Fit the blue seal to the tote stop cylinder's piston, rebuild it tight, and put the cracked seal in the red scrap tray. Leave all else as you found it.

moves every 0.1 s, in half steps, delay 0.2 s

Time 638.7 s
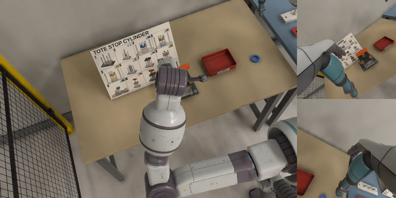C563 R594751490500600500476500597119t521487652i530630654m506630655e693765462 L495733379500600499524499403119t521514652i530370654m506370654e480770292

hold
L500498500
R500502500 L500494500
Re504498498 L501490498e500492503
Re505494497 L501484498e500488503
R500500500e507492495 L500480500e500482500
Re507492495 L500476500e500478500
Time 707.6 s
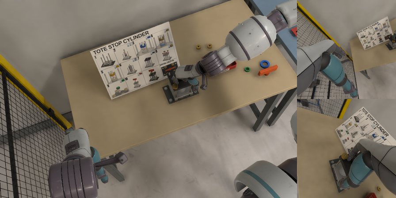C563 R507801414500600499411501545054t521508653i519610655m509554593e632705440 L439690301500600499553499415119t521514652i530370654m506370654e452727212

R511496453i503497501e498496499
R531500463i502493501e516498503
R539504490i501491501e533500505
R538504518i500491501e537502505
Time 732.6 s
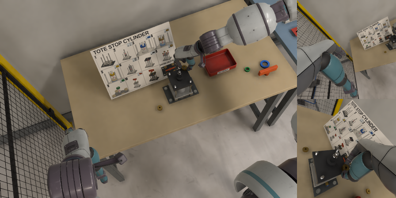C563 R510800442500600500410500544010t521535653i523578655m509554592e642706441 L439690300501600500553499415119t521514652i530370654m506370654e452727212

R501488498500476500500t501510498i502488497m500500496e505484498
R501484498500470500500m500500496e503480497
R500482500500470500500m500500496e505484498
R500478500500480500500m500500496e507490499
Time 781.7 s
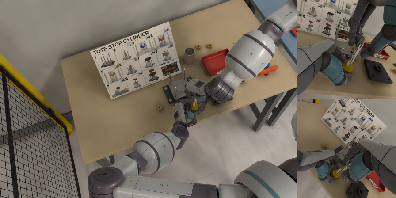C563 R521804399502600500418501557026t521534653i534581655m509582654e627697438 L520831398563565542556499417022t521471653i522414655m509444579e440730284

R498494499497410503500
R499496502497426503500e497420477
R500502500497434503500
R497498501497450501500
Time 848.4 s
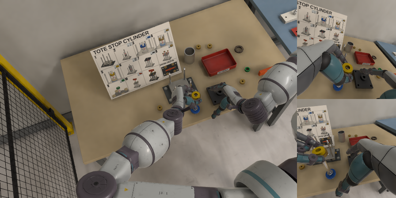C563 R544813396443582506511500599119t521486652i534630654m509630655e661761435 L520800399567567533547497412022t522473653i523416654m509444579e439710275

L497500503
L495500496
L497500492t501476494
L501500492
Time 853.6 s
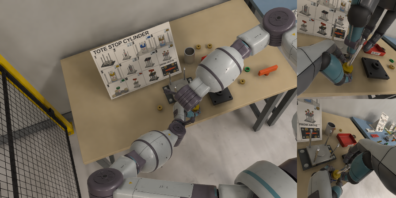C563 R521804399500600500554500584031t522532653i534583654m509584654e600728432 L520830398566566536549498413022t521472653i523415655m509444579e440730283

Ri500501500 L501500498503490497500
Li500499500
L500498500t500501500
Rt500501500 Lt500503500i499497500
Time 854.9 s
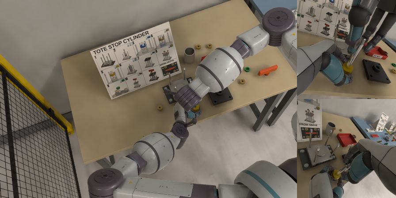C563 R521804399500600500554500584027t522534653i534581655m509582654e600725432 L520830398565564541554499416025t521474653i522412655m509446592e440731283

Ri500495500m500496500 Lt500493499i500507499m500500499
Rt500503500i500495500m500495500 Lt501484497i502515496m500500496
Rt500503500i500495500m500495500 Lt502476494i504523493
Rt499503500i500495500m500495500 L500500500m500500496
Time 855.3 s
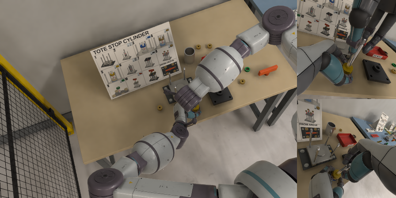C563 R521804399500600500554500584018t522538653i534575655m509577654e600725432 L520830398565564541554499416023t521473653i522414655m509446592e440731283

Rt499503500i500495500m500495500 Lt502476494i503523493m500500496
Rt500503500i500495500m500495500 Lt502477495m500500496
Rt500504500m500495500 Lm500500496
Rt500501499i499498499m500499499
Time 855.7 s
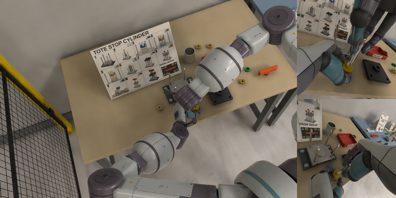C563 R521804399500600500554500584009t521541653i534570655m509571654e600725432 L520830398565564541554499416021t521472653i523415654m509445586e440731283

Rt501510497i498495498m499496498 Lm500500496
Rt502519494i498491496m499493496
Rt503522492i498489495m499490495 Lm500499497
R500498500500490500500e498480499
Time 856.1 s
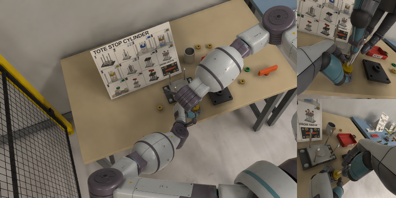C563 R521804399500600500554500584004t521543652i533568655m509569654e600725432 L520830398565564541554499416022t521472653i523416654m509445581e440731283

R500498500500460500500t503521493i497489496m499490495e511456505
R500498500500430500500t502520493
R503498499499412502500i497488496m500491496e553450518
R503500499499402502500
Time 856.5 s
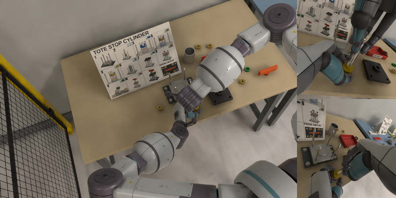C563 R521804399500600500536500593002t522545652i534568655m508567653e603718433 L520830398565564541554499416022t522472653i523416654m509444579e440731283

R502500501499398502500
R502500501497396501500
R502500501497396501500
R502500501497396501500e610478518
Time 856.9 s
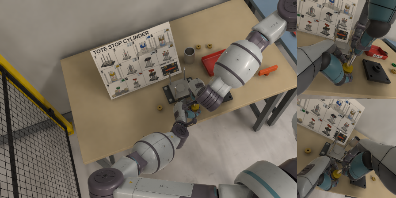C563 R521804399501600500457500590002t523545652i534568655m509567653e619710438 L520830399565564541554499416022t522472653i523415654m509444579e440731283

R500500500497398503500t499520493i497487495e597470511
R500500500497398503500e579460503 Le500494504
R500500500497410503500
R499500502497426503500e517440492 L500502500
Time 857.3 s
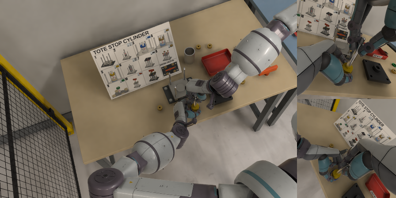C563 R521804399502600501411501545002t523544652i534568655m509566653e638703441 L520830398564564541555499416022t522472653i523415654m509444579e440731283

R500502500496436500500
R499502497496442500500
R498500499497456501500t498520493m500493497
R499500502498468499500e455432472
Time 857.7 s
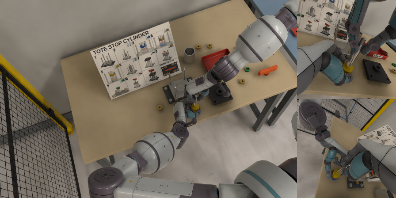C563 R521804398501600501401501487002t523544652i534568655m509566653e636687437 L520830398565564541554499416022t522472653i523416654m509444579e440730283

R498500504498472499500e478482491 L501500503
R497500501500474500500
R502502501500474500500
R502502501498472499500
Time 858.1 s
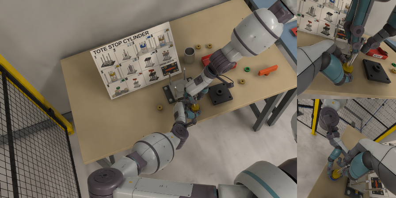C563 R521804399500600501406501465002t523544653i534568655m509567654e632682435 L520830398565564541554499416022t522472653i523416654m509444579e440730283

R502500501498472499500
R500500500498462499500 L500500500
R499500497500448500500
R500502500498438499500e493586510
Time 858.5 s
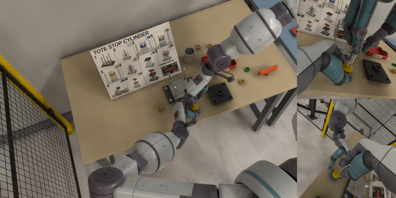C563 R521804399500600501414501449002t523544653i534568655m509567654e640701440 L520830398565564541554499416022t522472653i523416654m509444579e440730284

R500502500498428499500t497520493
R498502499501412498500e440562498
R498502499501402498500e413544491 Lt501476494m500500499
R498502499502398496500
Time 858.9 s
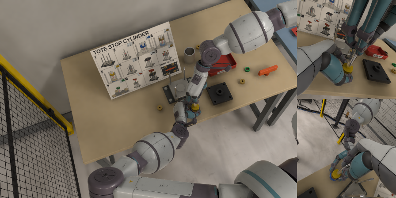C563 R522804399499600500457500410002t522544653i534567655m509567654e635718442 L520830398564564541554499416022t522472653i523416654m509444579e440730283

R498502499502396496500e392514478
R498502499502396496500
R498502499503396497500e396494469
R498502499503396497500e397472465
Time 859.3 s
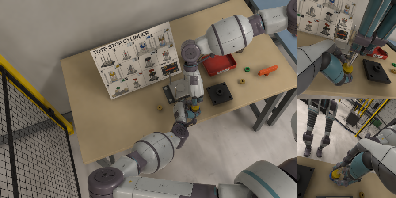C563 R521804399498600499522500402002t522544653i534567655m509567654e615723438 L520830398565564541554499416022t521472653i523416654m509444579e440730283

R499502502506396496500e403464463
R499502502506396496500e419470466
R500502500505396498500e439468470
R500502500504396500500 L500500500
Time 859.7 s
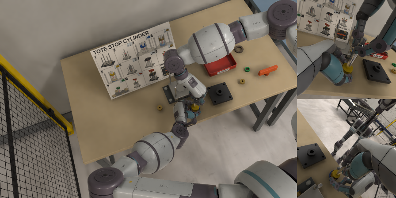C563 R521804398499600499583500445002t522544653i534567655m509567654e598718431 L520830398565564541554499416022t521472653i523416654m509444579e440730283

R501502503504414500500e468472482
R501502503505454498500
hold
hold
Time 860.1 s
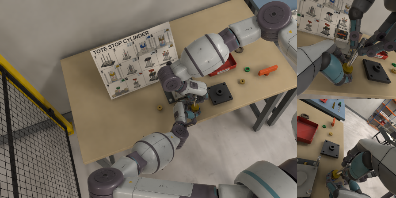C563 R522804398500600499600500509002t522544653i534567655m509567654e591713427 L520830398565564541554499416022t521472653i523416654m509444579e440731283

R498500504t498516494i498490496m499495497
Rt499506498i499496499m500498499
Rt500499500i500501500m501500500
Rm501501500
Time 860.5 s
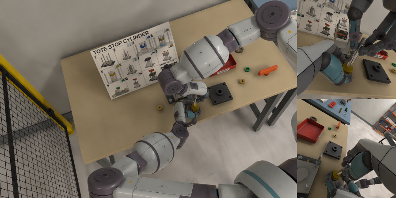C563 R521804399500600500600500509003t521544653i534567655m508567654e591712427 L520830398565564541554499416022t521472653i523416654m509444579e440730283

Ri500501500m500501500
R500500500500506500500t500499500i499501500m500502500
R500500500500542500500t500498500i499502500m500503500
R502500501500580500500t500493500i500508499m500510500e524526515
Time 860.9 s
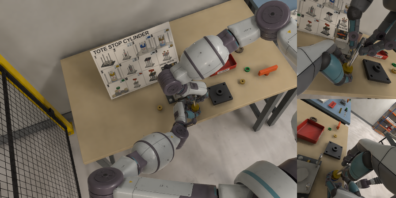C563 R521804399500600500600500509006t522542653i534569655m509568654e591713427 L520830398565564541554499416022t521472653i523416654m509444579e440730283

R501500503500600500500t500489500i500516500m500514500e539526521
R499500502499604502500t500491500i500510500e556518526
R499500502499604502500t500497500i500504500m500504501
R502500501497604501500t500502500e582514533
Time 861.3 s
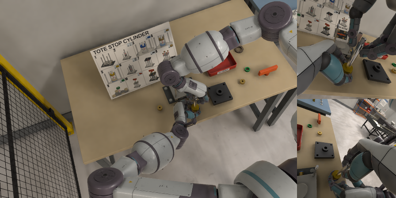C563 R521804399500600501583501444030t522532653i534583655m509582654e598717431 L520830398565564541554499416022t521472653i523416654m509444579e440730283

R502500501497604501500t500504500
R501498503499604502500i500499500e598502531
R502500501498604504500e606494528
R500498500498604504500e605484523
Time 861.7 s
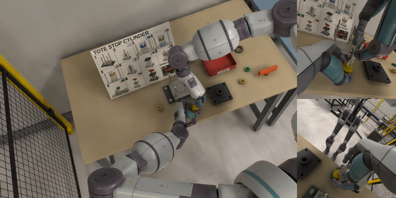C563 R521804399501600502531501405027t522534653i534582655m509582655e615719438 L520830398565564541554499416022t521472653i523416654m509444579e440730283

R500498500497604503500e601474517
R500498500498602504500e591454511
R500496500498588506500e568440503
R501498498498572506500
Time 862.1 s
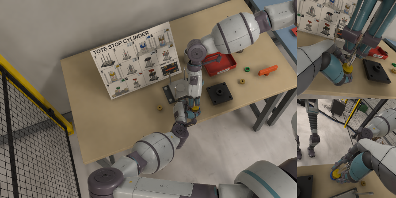C563 R521804399502600501448502415026t522535653i534581655m509582655e634712441 L520830398565564541554499416022t521472653i523416654m509444579e440730283

R501498498500564504500
R501500498501548503500e496416485
R501498498499530502500
R500500500499518502500
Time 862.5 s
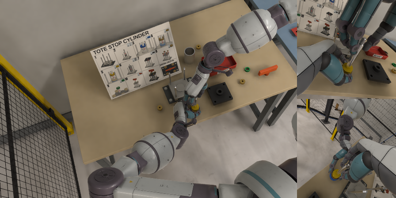C563 R521804399501600500415501448026t522535653i534581655m509582655e637695439 L520830398565564541554499416022t521472653i523416654m509444579e440730283

R500502500499514502500
R500498500502514501500e474442480
R500498500502516501500 Lt502475494i503522494
R498498499500516500500
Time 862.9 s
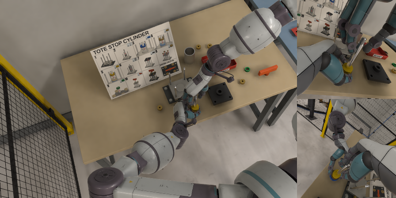C563 R521804399500600500409500459026t522535653i534581655m509582655e634686436 L520830398565564541554499416022t521472653i523416654m509444579e440730283

R498500499500516500500
R502502501500514500500e446428459
R503500497501514498500e479470482
R503500497501514498500
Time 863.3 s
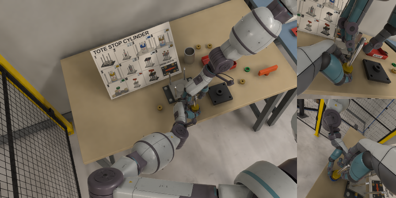C563 R521804399500600500405500469026t522535653i534581655m509582655e624671429 L520830398565564541554499416022t521472653i523415655m509444579e440730283

R502500501500516500500e534538523
R500498504500516500500
R499500502500528500500
R498500499502546501500
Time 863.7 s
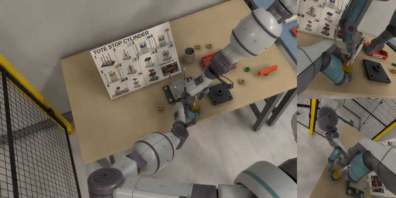C563 R522804398501600499402501479026t522535653i534581655m509582655e629677432 L520830398565564541554499416022t521472653i523415655m509444579e440730283

R501502503502562501500e552612537
R500498504502574501500
R498498499502586501500e487570514
R496498498502594501500e451552503
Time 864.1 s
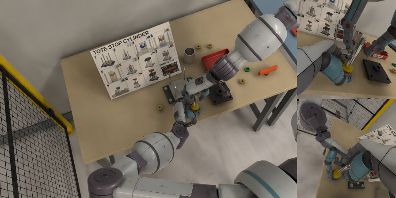C563 R522804399501600499403502523026t522535653i534581655m509582655e639698440 L520830398564564541554499416022t521472653i523415655m509444579e440731283

R499502497502600501500e418538493
R499502497503602499500
R502506496503602497500e389536481
R500500496503604497500e388532476
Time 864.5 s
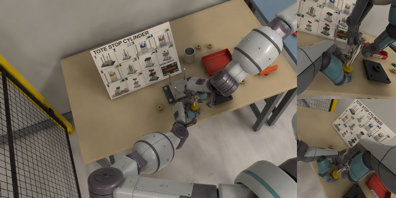C563 R521804399499600498436501576026t522535653i534581655m509582655e626708440 L520830398565564541554499416022t521471653i522415655m509444579e440730283

R500500496502604496500e396538473
R500502496502602494500e399514468
R501502498502602494500e408506465
R500500496502586494500e428500469
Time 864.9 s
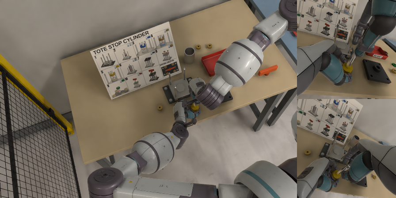C563 R521804399498600498507502600026t522535653i534581655m509582655e606715434 L520830398565564541554499416022t521472653i522415655m509444579e440730283

R502502496500548496500
hold
hold
hold
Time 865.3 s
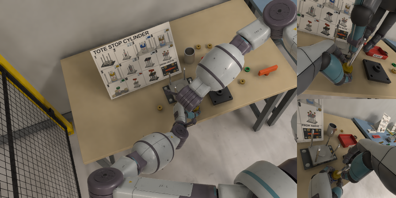C563 R521804399499600500554501584026t522535653i534581655m509582655e598715431 L520830398565564541554499416022t521472653i522415655m509444579e440730283

R499502497t500501500i500496500m500497500
Rt500504500i500494500m500494500
R500502500i500494500
Rt500504501i500494500m500494500
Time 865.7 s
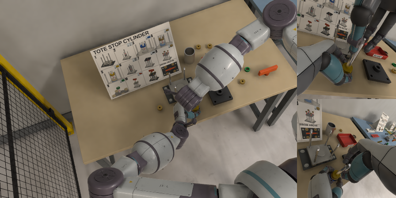C563 R521804398500600500553500584021t522536653i534578655m509579655e597715431 L520830398565564541554499416022t521472653i522415655m509444579e440730283

Rt500503501i500494500m500494500
Rt499504500i500494500m500494500
Rt499506500i500494500m500494500
Rt500502499i500494499m500494499
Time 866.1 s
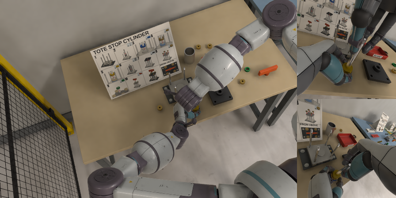C563 R521804399500600500553500585011t522540654i534571655m509572655e597715431 L520830398565564541554499416022t521472653i522415655m509444579e440730283

Rt500505499i499496499m500498499
Rt501514495i498493497m499495497
Rt502519493i497492496m499494496
Rt502518494
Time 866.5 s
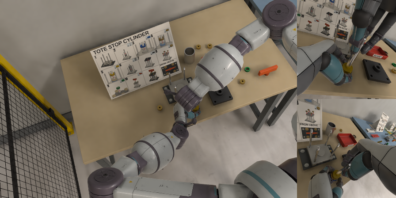C563 R521804399500600500553500585004t521543653i534568655m509568654e597715431 L520830398565564541554499416022t521472653i523415655m509444579e440730283

Rt502517495i498491497m500493497
R500498500500494500500i498490497
R500498500500458500500e516472504
R500500500500420500500
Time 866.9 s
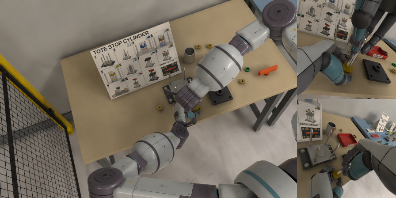C563 R521804399500600500549500587003t521544653i534568655m509567654e598715431 L520830398565564541554499416022t521472653i522415655m509444579e440730283

R502498501500400500500t501518494e559450519
R504498502499396502500t501520493i497488495m499493496e576452521
R502500501497396501500t501523492i497487495m499492496 L500500500
R502500501497396501500e599466523
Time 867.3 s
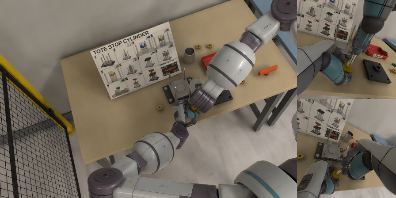C563 R521804399501600500488500599002t523544653i534568655m509566654e608705434 L520830398565564541554499416022t521471653i522415655m509444579e440730283

R502500501499396502500
R503500499498396504500e604472516
R503500499497396503500
R500500500496398500500e565456500
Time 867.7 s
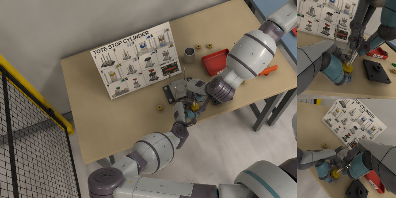C563 R521804399501600501417500556001t523545653i535568655m509566654e628698438 L520830398565564541554499416022t521472653i522415655m509444579e440730283

R500500500496410500500e529438488
R500500500497424503500t499522492i496486494e491416475
R501502498495434502500
R498500499497452501500t501522492i496487495m500491496
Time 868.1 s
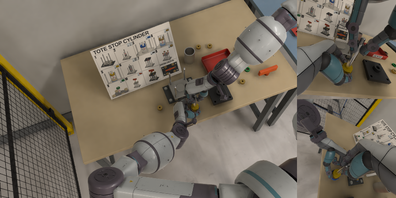C563 R522804399501600501400501502001t524545653i535568655m508566653e634685436 L520830398565564541554499416022t521472653i523415655m509444579e440730283

R497500501498474499500e445432461
R498500504498486499500e463456474
R501500503498488499500t499517494i497488496m499494497e483484488
R502500501500488500500t498515495i497489496m499495497e498500499 Lt504476494
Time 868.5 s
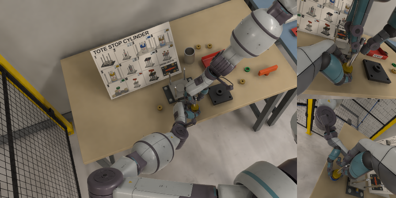C563 R521804399500600500403500478001t525546653i534569656m509566654e624670428 L520830398565564542554500416022t520472653i522415655m509444579e440730283

R498500499500488500500
R497500497500486500500
R501500498500486500500e556584543
R502500501500486500500i498489496
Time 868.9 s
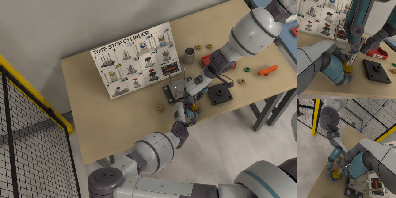C563 R521804398500600500405501467001t524545653i534570656m508565653e627675431 L520830398565564542554500416022t521472653i523415655m509444579e440730283

R501500503500486500500
R500500500498486499500
R499500497500486500500t499515495
R501500498499488502500
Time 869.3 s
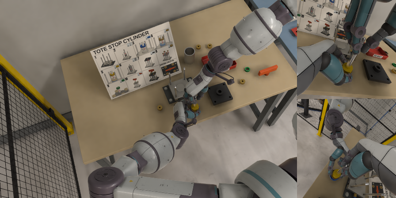C563 R521804399501600500409501458001t524545653i535569656m508565653e636689437 L520830398564564542554500416022t521472653i523415655m509444579e440730283

R500500500499488502500
R500500500500486500500
R500500500500480500500
R500500500498462499500 L500502500
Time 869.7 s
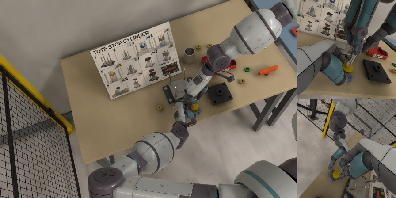C563 R521804399500600500413500450001t524546653i535569656m508565653e639697439 L520830398564564542554500416022t521472653i523415655m509444579e440730283

R500500500498444499500e497588512
R500500500500434500500t499518494i497488496m500494497
R498500499500420500500t499520493i496487495m500493497e454564500 L500500500498500499500
R498500499501404498500t499522491i496486494m500493496e423550493
